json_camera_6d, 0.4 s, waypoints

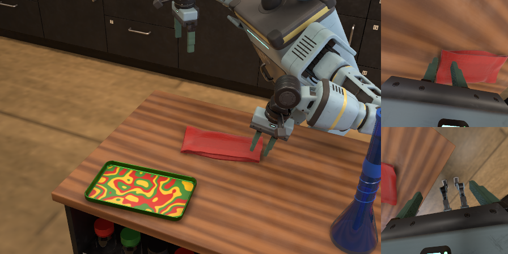R -20 -283 1600, -1 82 57, -35 -54 76, 110. L 200 64 1406, -27 75 60, -93 -36 4, 31. Camera 891, 1 -82 -57
{"right": {"position": [-0.020, -0.283, 1.600], "rotation": [-0.936, 0.194, -0.294, -0.352, -0.540, 0.765], "gripper": 0.110}, "left": {"position": [0.200, 0.064, 1.406], "rotation": [-0.243, 0.551, -0.799, -0.933, -0.358, 0.037], "gripper": 0.031}}

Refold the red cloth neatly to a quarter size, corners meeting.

{"right": {"position": [-0.020, -0.283, 1.600], "rotation": [-0.936, 0.194, -0.294, -0.352, -0.540, 0.765], "gripper": 0.110}, "left": {"position": [0.198, 0.033, 1.399], "rotation": [-0.237, 0.552, -0.799, -0.961, -0.253, 0.111], "gripper": 0.045}}
